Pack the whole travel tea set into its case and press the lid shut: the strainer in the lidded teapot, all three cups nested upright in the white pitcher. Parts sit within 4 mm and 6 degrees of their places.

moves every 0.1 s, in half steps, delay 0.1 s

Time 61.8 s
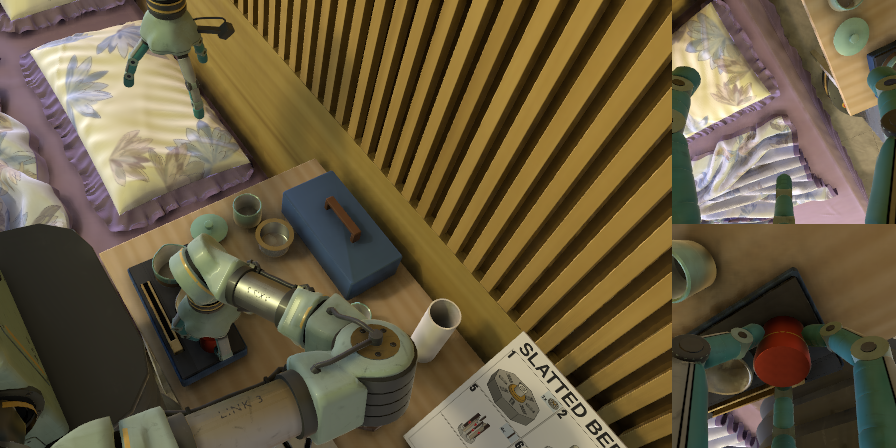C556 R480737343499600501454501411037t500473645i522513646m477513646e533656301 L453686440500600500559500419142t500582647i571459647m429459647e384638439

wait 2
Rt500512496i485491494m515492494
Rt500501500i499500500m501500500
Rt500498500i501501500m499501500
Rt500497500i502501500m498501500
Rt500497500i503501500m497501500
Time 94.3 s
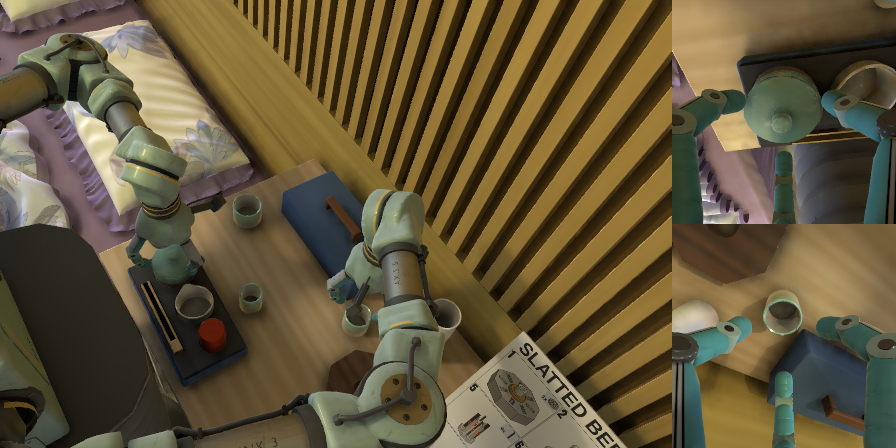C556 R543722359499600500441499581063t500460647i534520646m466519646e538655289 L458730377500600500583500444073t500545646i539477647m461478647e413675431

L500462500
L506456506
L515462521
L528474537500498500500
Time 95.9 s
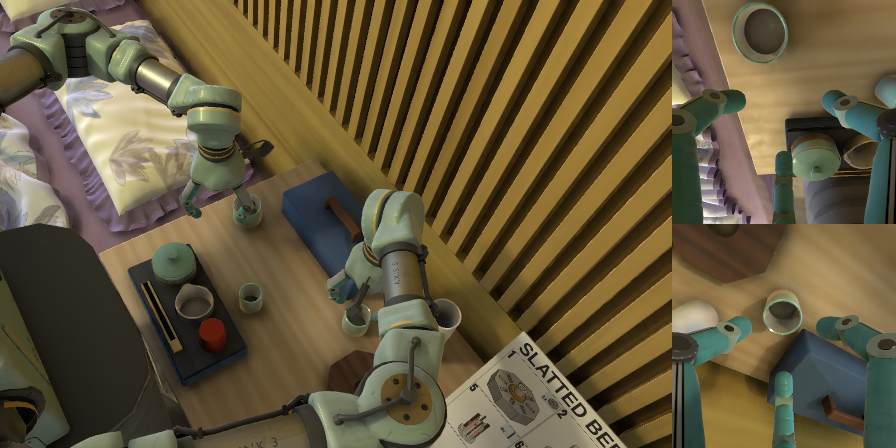C556 R543722359499600500441500581063t500460647i534520646m466519646e538655289 L477723403500600500587500450073t500545646i539477647m461478647e414666434

L540510553501496499500
L536520548501496499500
L529536538501496499500
L518550527
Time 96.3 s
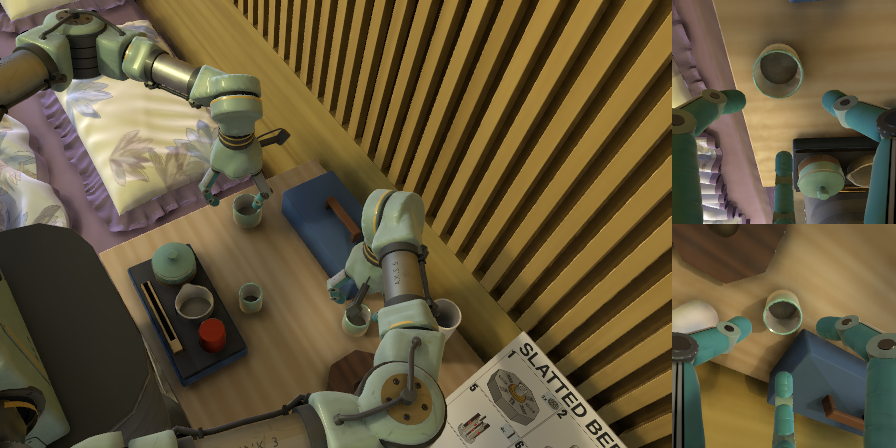C556 R543722359499600500441500581063t500460647i534520646m466519646e538655289 L484725413499600500588500452073t500545646i539477647m461478647e417666432

L508558514
L503556506
L500548500
L497538497
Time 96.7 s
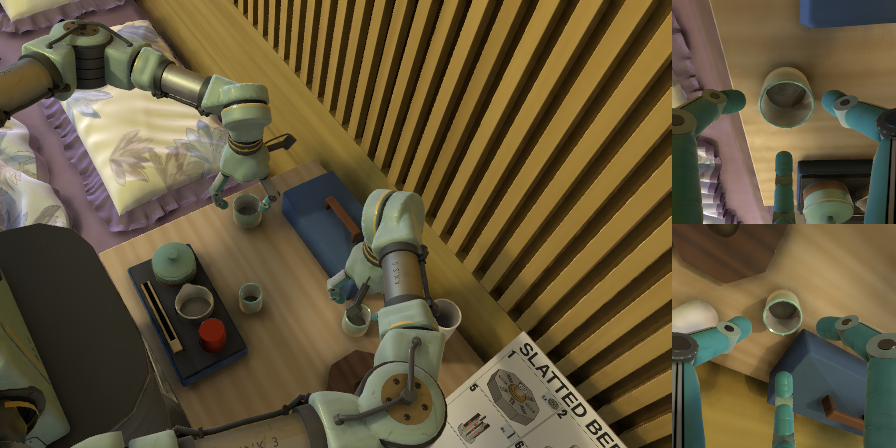C556 R543722359499600500441500581063t500460647i534520646m466519646e538655289 L486734416500600500588500453073t500545646i539477647m461478647e418671431

L499528499
L499518499
L501510499
hold
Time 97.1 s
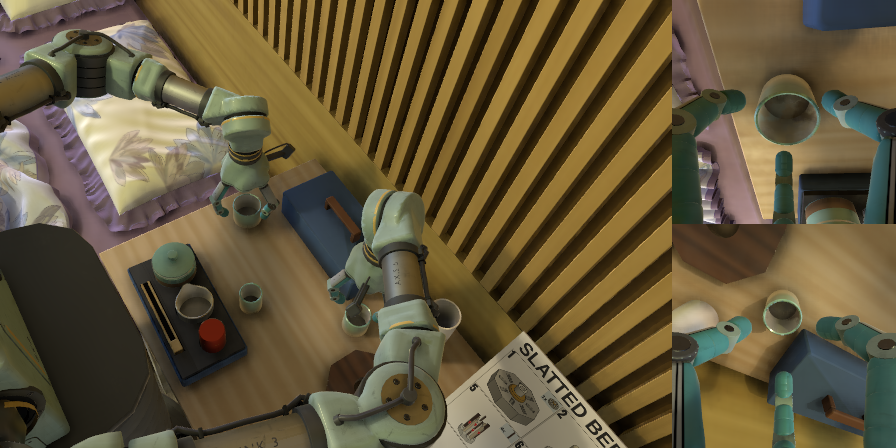C556 R543722359499600500441499581063t500460647i534520646m466519646e538655289 L486739416500600500588500453073t500545646i539477647m461478647e418673430

hold
hold
L499498496t500497500i497502500m503502500
L499500496t500495500i496503500m504503500
Li496503500m504503500
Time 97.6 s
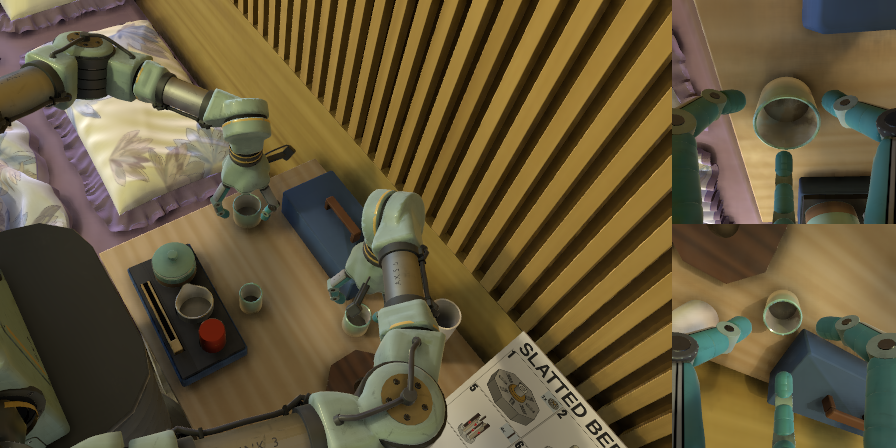C556 R543722359499600500441499581063t500460647i534520646m466519646e538655289 L486740416500600500588500453071t500543646i538478647m462478647e418674430

Lt500495500i496503500m505503500
Lt500495500i495503500m505502500
Lt500495500i495503500m505502500
Lt500495500i495503500m505503500
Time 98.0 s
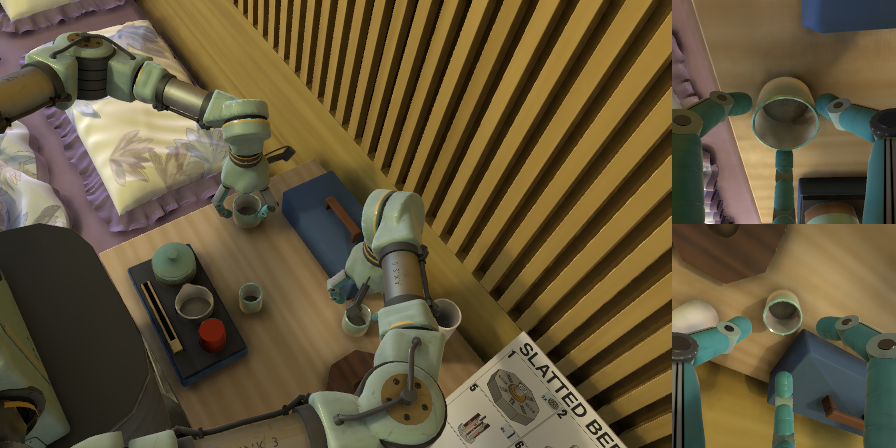C556 R543722359499600500441499581063t500460647i534520646m466519646e538655289 L486740415500600500588500453059t500537646i532482647m468482647e418674430

Lt500501500i499500500m505503500
Lt500499500i499501500m501501500
Lt500490498i487507496m511507496
Lt500480494i476514490m522513490
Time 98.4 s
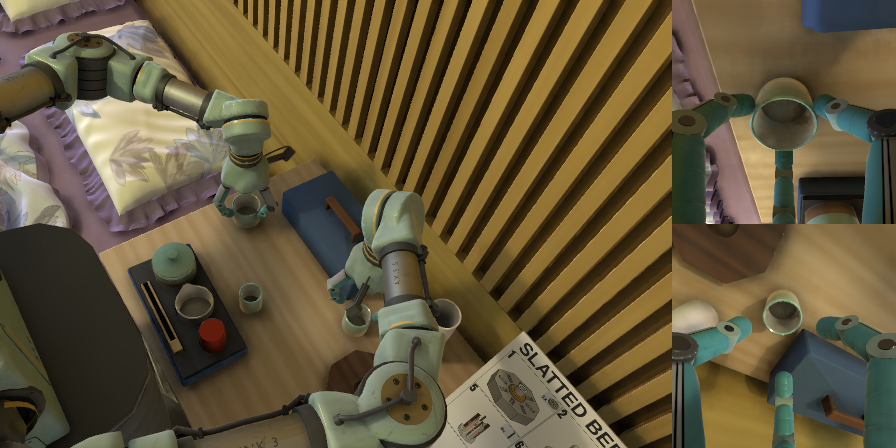C556 R543722359499600500441499581063t500460647i534520646m466519646e538655289 L486740415500600500588500453055t500536647i532482647m470483647e418674430

Lt500474490i469518484m530517484
hold
hold
L500494497i471518485
L500490497t500476491
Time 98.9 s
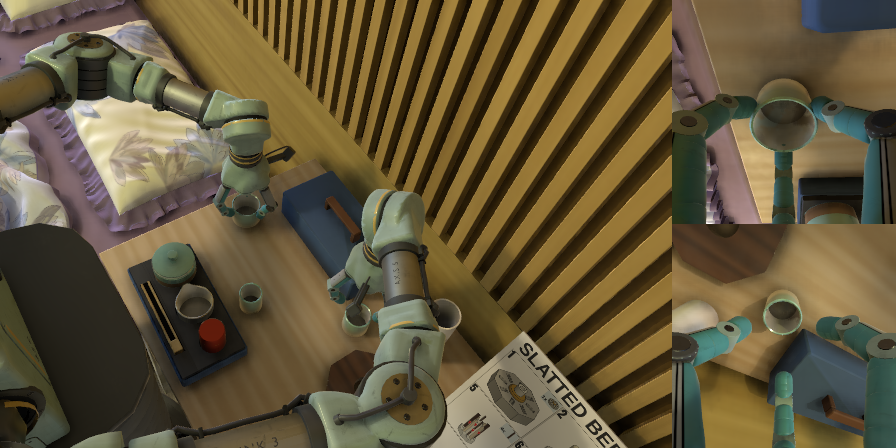C556 R543722359499600500441499581063t500460647i534520646m466519646e538655289 L486740415500600500588500453051t500534646i529483646m472483646e418674430

L500482497
L500474497
L500466497
L500458497
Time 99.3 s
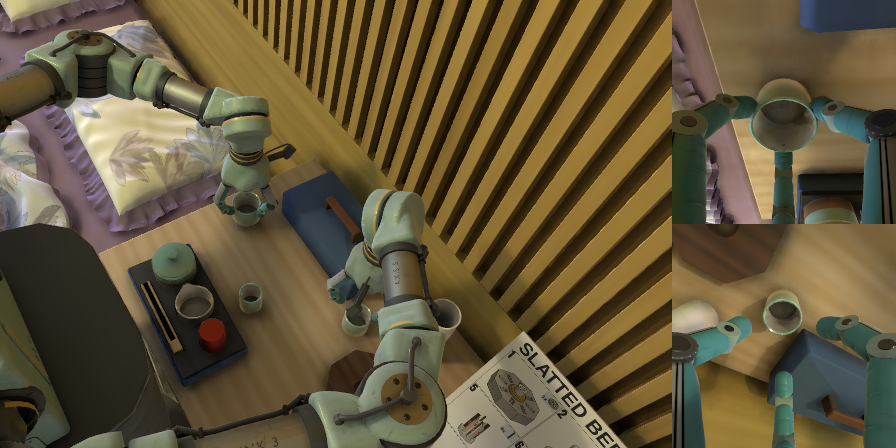C556 R543722359499600500441499581063t500460647i534520646m466519646e538655289 L487737415500600500588500453051t500534646i529483646m472483646e418672430

L497450497
L496444496
L496438493
L494436486
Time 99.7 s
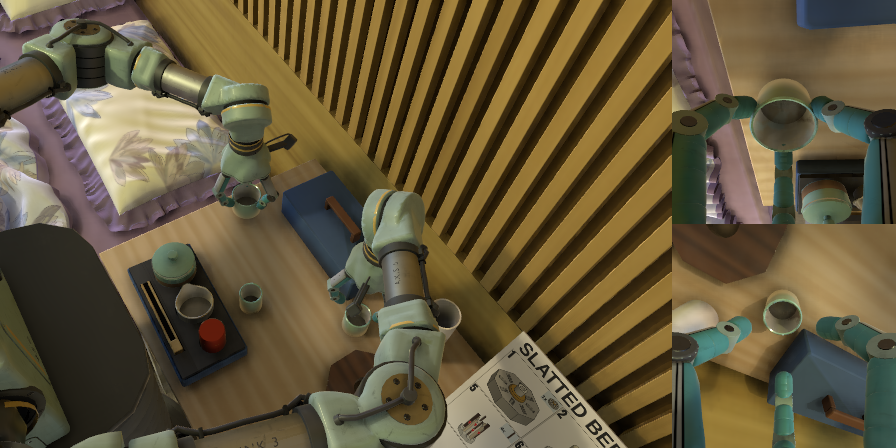C556 R543722359499600500441500581063t500460647i534520646m466519646e538655289 L486730415500600500588500453051t500534646i529483646m472483646e418669431

L493440470e508478503
L492452455
L491466442
L492478435i471519485
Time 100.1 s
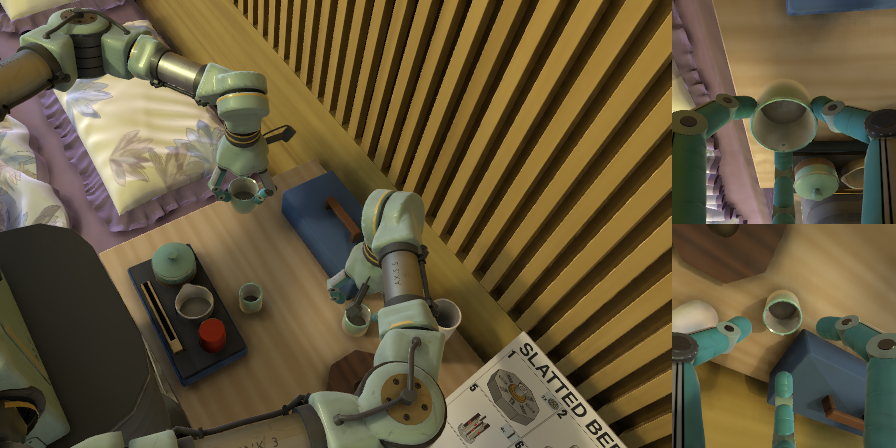C556 R543722359499600500441500581063t500460647i534520646m466519646e538655289 L485721409500600500588500453051t500534646i529483646m472483646e419664432

L489486432
L488492431
L487494432
L488494431
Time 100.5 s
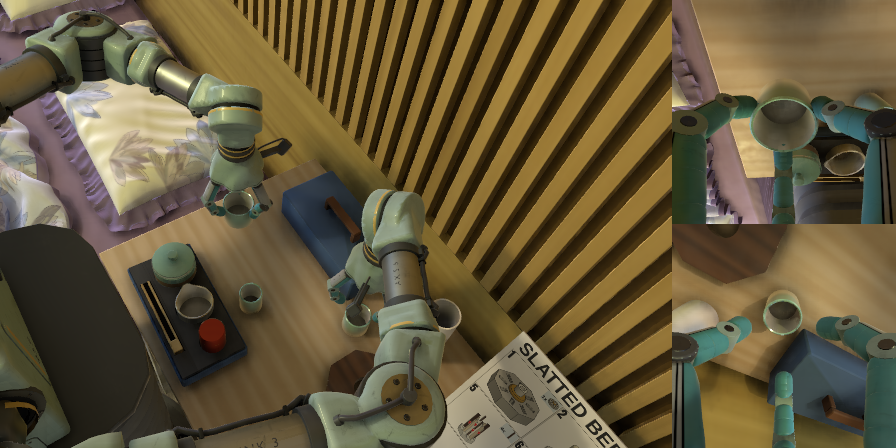C556 R543722359499600500441499581063t500460647i534520646m466519646e538655289 L484720398500600500588500453051t500534646i530483646m472483646e422665431

L488494431
L488496428
L487496426i471519485m528517486
L484496426
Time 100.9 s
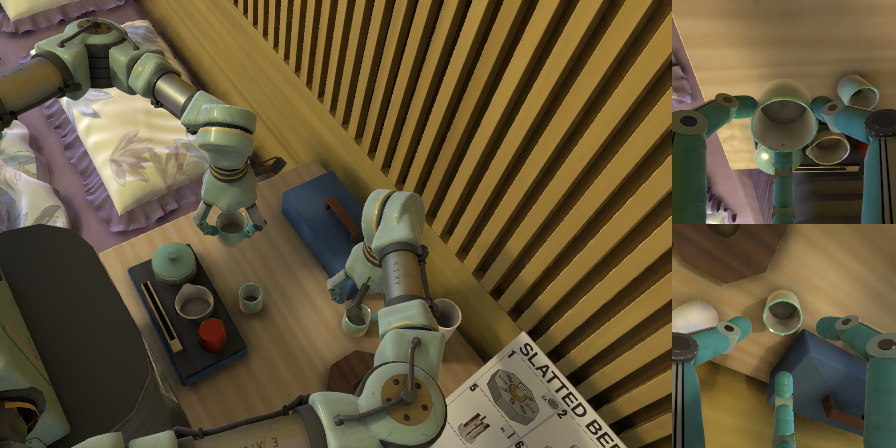C556 R543722359499600500441499581063t500460647i534520646m466519646e538655289 L482720387500600500588500453051t500534646i530483646m472483646e426666429

L481496429
L479496433
L475496435
L474496436e524522479
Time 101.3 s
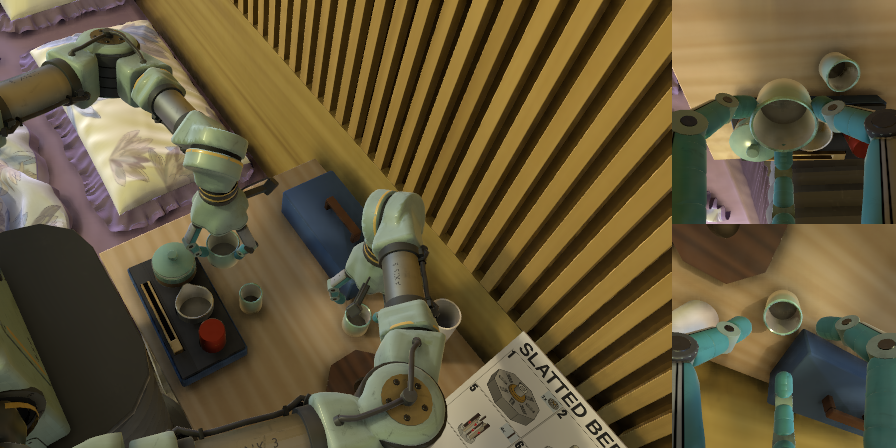C556 R543722359499600500441499581063t500460647i534520646m466519646e538655289 L479719376500600500588500453051t500534646i530483646m472483646e431668426

L470496437
L467498440
L464500443
L465504447e519512485
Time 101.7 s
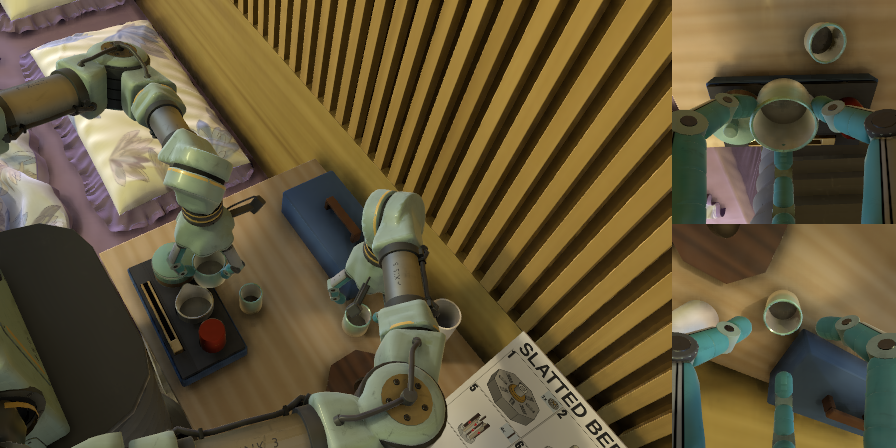C556 R544722359499600500441499581063t500460647i534520646m466519646e538655289 L474719366500600500588500453051t500534646i530483646m472483646e434671422

L469512457e516506487
L476520467e510508490
L485524481e501510496
L492524489
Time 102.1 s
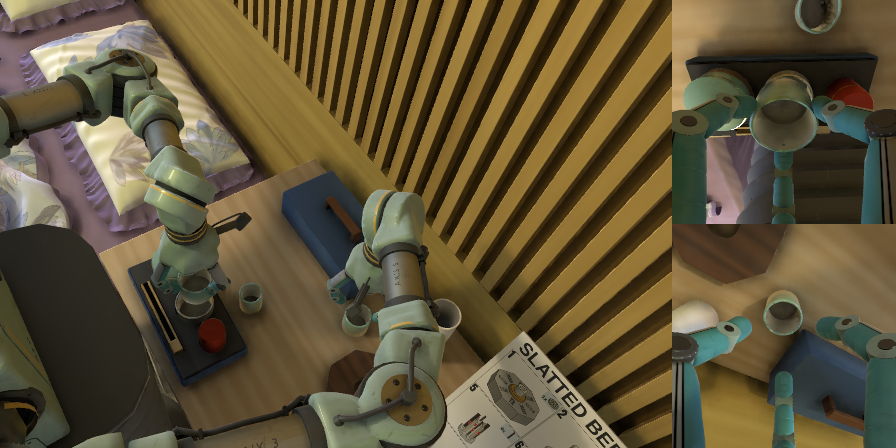C556 R544722359499600500441499581063t500460647i534520646m466519646e538655289 L470722360500600500588500453051t500534646i530483646m472483646e437673421

L494520494t500476490m527518486
L497514497
hold
hold
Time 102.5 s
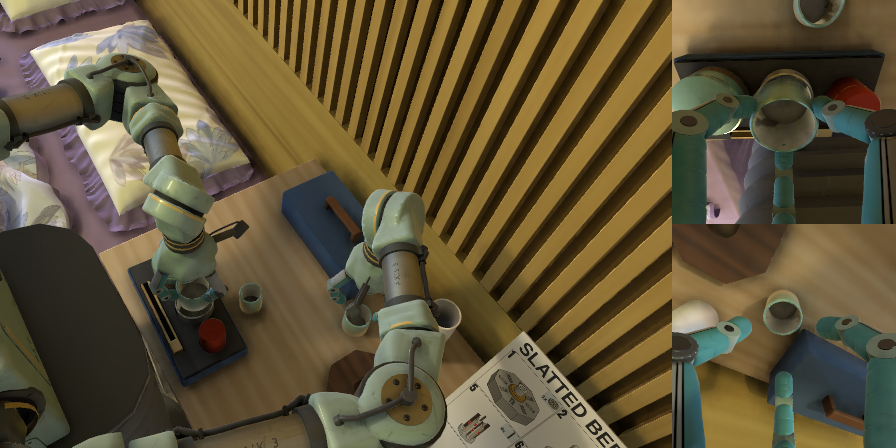C556 R543722359499600500441499581063t500460647i534520646m466519646e538655289 L470725360500600500588500453051t500534646i530483646m472484646e436674420

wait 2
L497500497
L497502497
L497504494
L497504494
